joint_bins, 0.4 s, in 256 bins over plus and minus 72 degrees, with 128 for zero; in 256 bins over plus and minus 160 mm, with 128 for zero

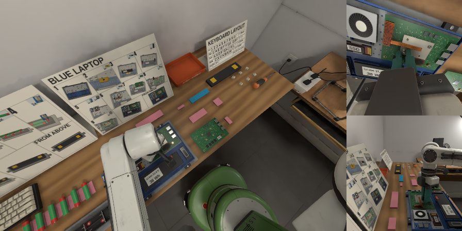R joints -108 60 106 119 -56 -92 -42, 576 193 42, 0 0 -100, 46 -89 0, 12. Torso joints 493. Base. Head -35 68. Camera 489 162 568, 31 -22 -93, -57 -82 0

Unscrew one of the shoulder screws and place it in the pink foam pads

130 133 130 127 125 132 146 31 128 128 128 128 128 128
